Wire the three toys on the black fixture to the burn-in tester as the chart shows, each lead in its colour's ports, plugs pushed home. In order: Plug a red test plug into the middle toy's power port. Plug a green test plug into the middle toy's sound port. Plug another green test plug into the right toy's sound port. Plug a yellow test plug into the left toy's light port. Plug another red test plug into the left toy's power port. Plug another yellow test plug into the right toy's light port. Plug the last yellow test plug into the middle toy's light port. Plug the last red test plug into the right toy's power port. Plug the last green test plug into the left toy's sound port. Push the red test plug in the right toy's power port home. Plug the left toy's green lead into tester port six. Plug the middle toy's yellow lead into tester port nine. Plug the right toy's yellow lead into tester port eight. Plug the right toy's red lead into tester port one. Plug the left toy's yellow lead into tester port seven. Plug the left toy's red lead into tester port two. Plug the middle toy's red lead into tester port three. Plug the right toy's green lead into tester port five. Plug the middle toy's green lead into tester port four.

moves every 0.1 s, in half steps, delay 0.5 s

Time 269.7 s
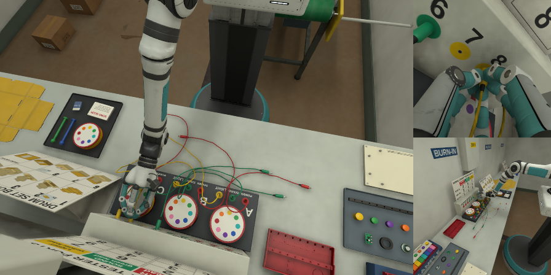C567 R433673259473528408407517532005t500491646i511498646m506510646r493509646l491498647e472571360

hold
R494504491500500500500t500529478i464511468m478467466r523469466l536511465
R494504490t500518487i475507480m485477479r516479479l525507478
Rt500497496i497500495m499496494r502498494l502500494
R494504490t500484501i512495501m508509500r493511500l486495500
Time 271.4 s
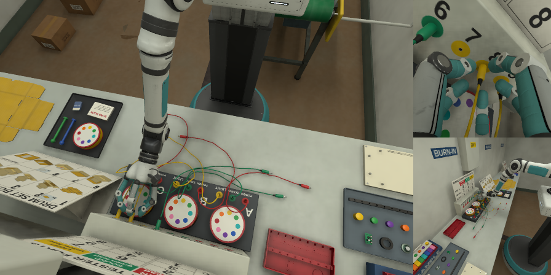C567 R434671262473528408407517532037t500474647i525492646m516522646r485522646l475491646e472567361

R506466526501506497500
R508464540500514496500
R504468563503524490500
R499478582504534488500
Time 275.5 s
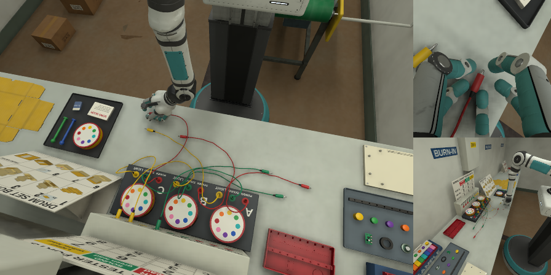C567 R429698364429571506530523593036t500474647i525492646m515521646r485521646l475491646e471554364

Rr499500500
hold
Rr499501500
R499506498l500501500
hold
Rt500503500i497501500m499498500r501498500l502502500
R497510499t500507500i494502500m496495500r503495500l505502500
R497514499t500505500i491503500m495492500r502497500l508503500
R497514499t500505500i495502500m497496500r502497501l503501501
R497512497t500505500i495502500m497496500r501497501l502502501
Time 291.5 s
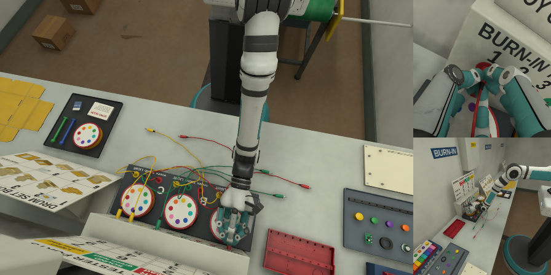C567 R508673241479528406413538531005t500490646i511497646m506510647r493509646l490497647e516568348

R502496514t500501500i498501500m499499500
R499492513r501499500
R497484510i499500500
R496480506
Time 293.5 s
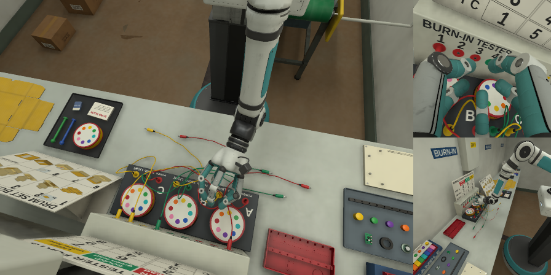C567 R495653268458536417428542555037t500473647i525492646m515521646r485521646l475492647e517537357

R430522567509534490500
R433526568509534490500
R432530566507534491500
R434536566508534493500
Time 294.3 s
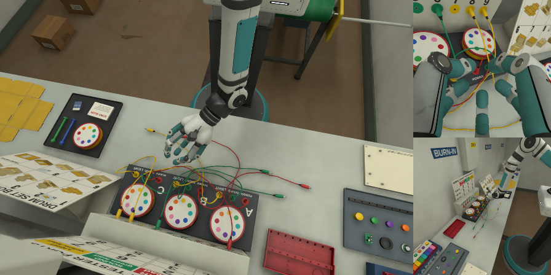C567 R465655302431553451470541586037t500473647i525492646m515521646r485521646l475492647e507527363

R437554558509532490500
R439556557507532491500
R443560556508532493500
R451566550509532490500
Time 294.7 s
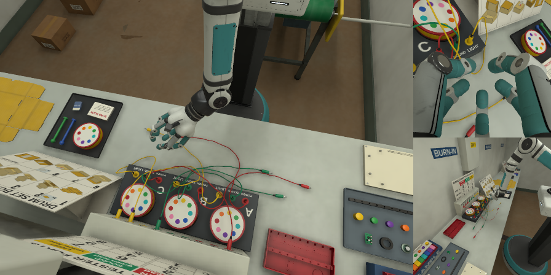C567 R452664317425560472495537593037t500473647i525492646m515521646r485521646l475492647e500530362

R464570534507528491500
R477568518506522493500
R490556506505514496500
R496540500504508498500
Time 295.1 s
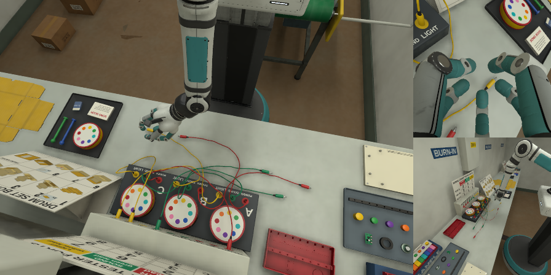C567 R438675331425566494520531593037t500473647i525492646m515521646r485521646l475492647e490537361

R497522497502504499500
hold
hold
hold
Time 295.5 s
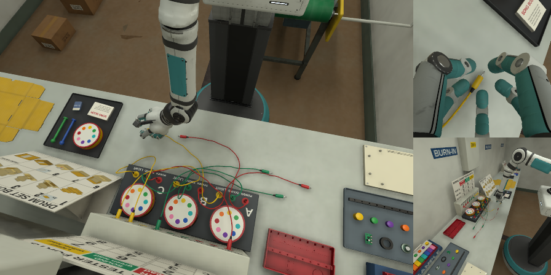C567 R430689340430571513541524588037t500473647i525492646m515521646r485521646l475492647e482550359

R498508505500506500500
R496514512500512500500
R494520511502512499500
R494524507
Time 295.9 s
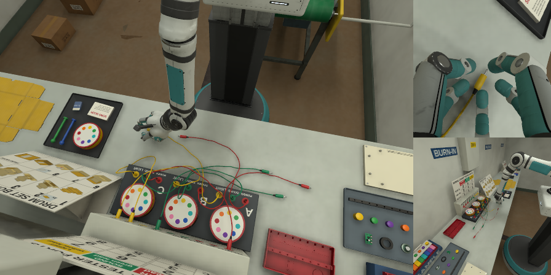C567 R430694341431571517544522587037t500473647i525492646m515521646r485521646l475492647e481555358

R497522503500502500500
R497518499
hold
hold
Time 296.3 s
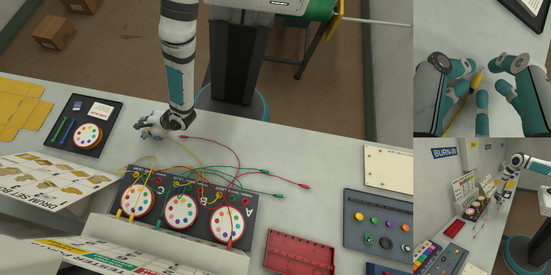C567 R430695343432571520548523585037t500473647i525492646m515521646r485521646l475492647e481556358

Rl499500500
hold
Rt500502500i499500500m499499500r500499500l501501500
R497510499t500505500i496502500m497496500r502496500l504501500
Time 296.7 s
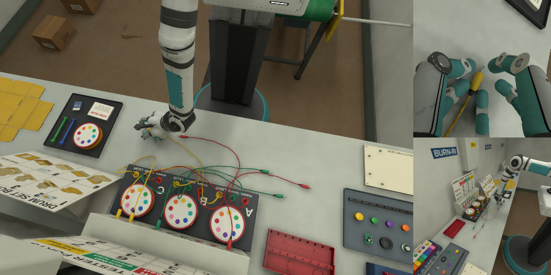C567 R429698344433571522551522583036t500473647i525492646m515521646r485521646l476492647e480559358

R497512499t500505500i493503500m495493500r504494500
R497514499t500505500i496502500m497496500r501497501l504502500
R497514499t500505500i495501500m497496500r501497501l503502501
Rt500505500i495501500m498497500r501497501l502502501
R497508499t500502499i497501499m498497499r499498500l500502500
R497498497t500506497i492503496m495492496r502493497l506505497
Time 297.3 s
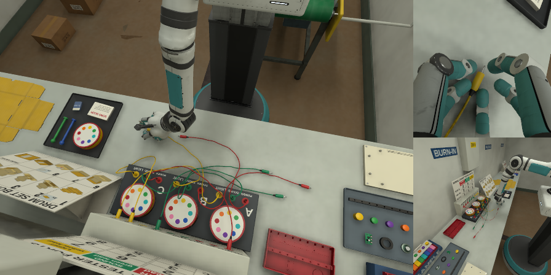C567 R429699344433571522551522583030t500477647i523492646m514520647r487518646l479493646e480560357

R495486498t500509495i488504493m492489493r505489494l511507494
R495474498t500509496i488504494m492489493r506488493l512507493
R497470499
R499478498
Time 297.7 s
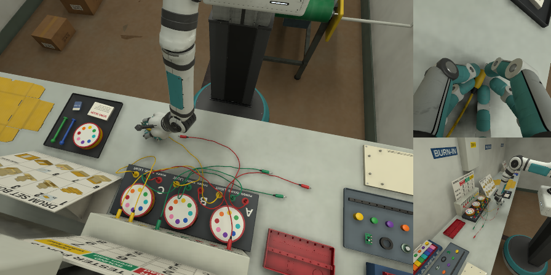C567 R430700344433571522551522583019t500483647i517494647m511515647r492515646l485492646e480561357

R498490496t500495503i506499504m505506504r496500502l496502502
R497498497r495500502l495503502
Rr495499502l495504502
Rr496497501l498504501
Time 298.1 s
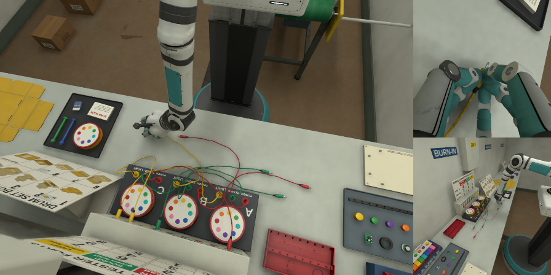C567 R429695344433571522550522583007t500489644i510496643m505507643r495514645l488493645e480557358

hold
Rr498496499
Rr499495498l502504499
R498494496r500495498l503504498
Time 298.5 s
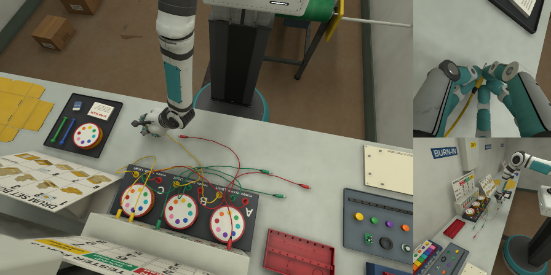C567 R429692344433571522550522583016t500485646i514496646m509512646r491516647l484493647e480554359

R498470496500494500500r500495498l504505498
R500444494500486500500r500494497l505505497
R500420489500478500500
R502412480499470503500r500494497l505505497
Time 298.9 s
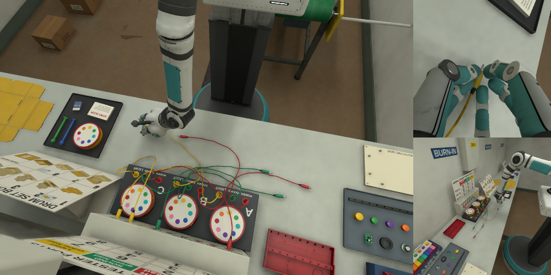C567 R429692344433571522551522583018t500484647i515495647m510513646r489516648l481494648e480554359

R507422465500462504500r500494498
R515438451500456504500r500493498l505506497
R520452442498454505500r500493498
R519464440498452505500
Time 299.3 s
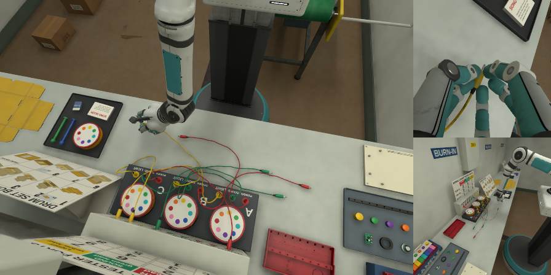C567 R429685344431570518546523586018t500484647i515495647m510513646r489515648l482494648e481546361

R520472438499452503500r500493497l505507497
R519478434499452503500r500492497
R516484429498452505500l505507496
R514490423498452505500
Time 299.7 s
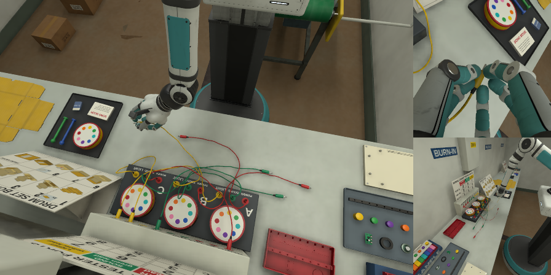C567 R432666335427568494515524596017t500484647i515495647m510513646r490515647l483494647e486530367

R514496417497452503500l505508496
R512502413497454503500r499491497
R511510411497456503500l504508497
R509514406497456503500r498491497
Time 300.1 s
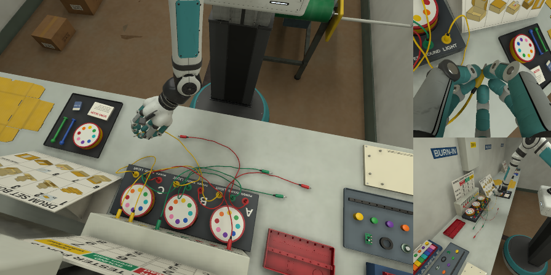C567 R437659322431566471484525595017t500484647i515495647m510513646r491515647l484494647e488524371

R507522400497458503500
R507528396496460502500l504509497
R507534396498462501500r498490497
R503538402499466503500
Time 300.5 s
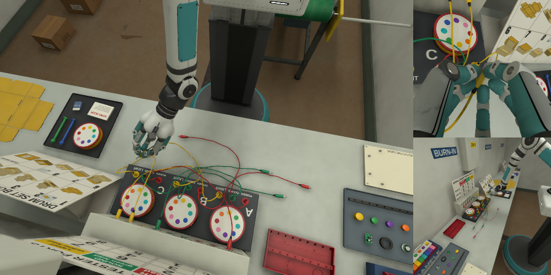C567 R442657302445563445447525581017t500484647i515495647m510513646r491514647l485494646e487525370

R494542416498474501500
R488538434497484499500r498490496
R486530454497492499500l505510496
R490522470498496501500r497489496
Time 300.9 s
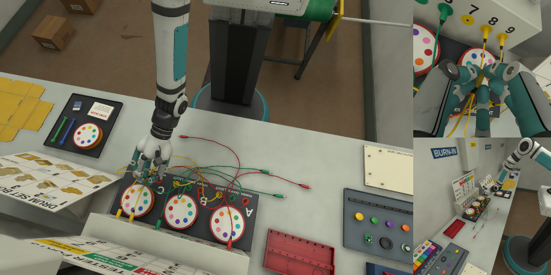C567 R445660283460561432427524564017t500484647i515495647m510513646r491514647l485494647e484533366

R491514484
R495506493
hold
Rr497489496l505511496
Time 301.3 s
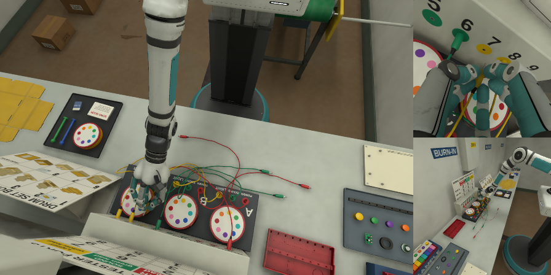C567 R445669264473560425416523548017t500484647i515495647m510513646r491514647l484494647e481547361

hold
hold
R493506494r497488496
Rl505511495
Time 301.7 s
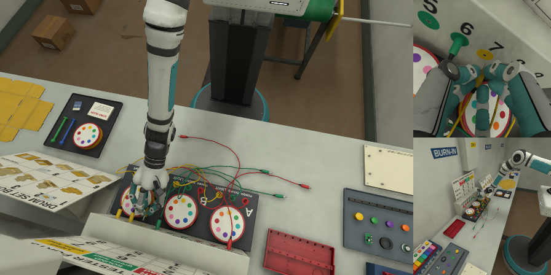C567 R444670262474560424415523547017t500484647i515495647m510513646r491514647l484494647e480551360

hold
R497504497499498498500l506512495
Rr498487495
hold
R496504495
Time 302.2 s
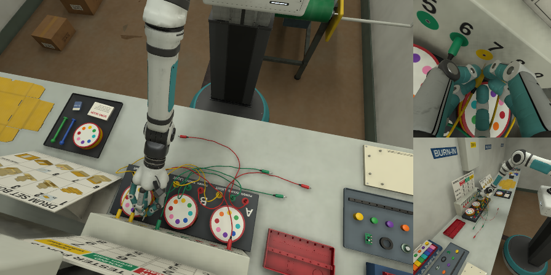C567 R444670262474560424415523547017t500484647i515495647m510513646r490514647l484494647e480551360

R498506490498496501500l506512495
R500510483496492502500
R497510482496492502500
R496506484r498486495
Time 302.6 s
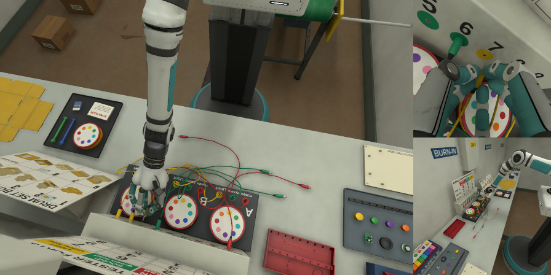C567 R444670262475560424415523547017t500484647i515495647m510513646r490514647l484494647e480551360

R495504487
R495504489r498486494l507513494
R494504485
R493502483
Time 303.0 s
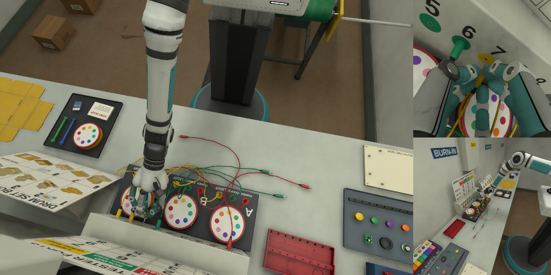C567 R444671260477558422413523543017t500484647i515495647m510513646r490514647l484494647e479553360

Rr499485494
hold
Rl509512494
Rr500484494
